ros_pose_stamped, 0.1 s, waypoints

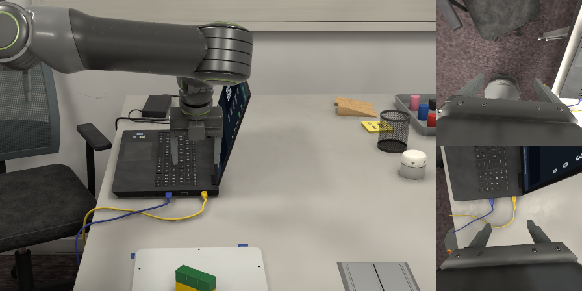R 359 -534 141, 24 1 -97, 5 -100 0, 80. L 604 -53 199, 0 0 -100, 0 -100 0, 110. Camera -1109 -566 778, 92 -1 -38, -1 -100 0
right_pose: {position: {x: 0.3587, y: -0.5341, z: 0.1412}, orientation: {x: -0.992, y: -0.024, z: -0.121, w: 0.004}}
right_gripper: {position: 0.0797}
left_pose: {position: {x: 0.6044, y: -0.0529, z: 0.1988}, orientation: {x: -1.000, y: 0.000, z: 0.001, w: 0.001}}
left_gripper: {position: 0.1100}

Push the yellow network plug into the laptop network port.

right_pose: {position: {x: 0.3567, y: -0.5341, z: 0.1412}, orientation: {x: -0.992, y: -0.021, z: -0.122, w: 0.005}}
left_pose: {position: {x: 0.6043, y: -0.0526, z: 0.1988}, orientation: {x: -1.000, y: 0.000, z: 0.001, w: 0.001}}
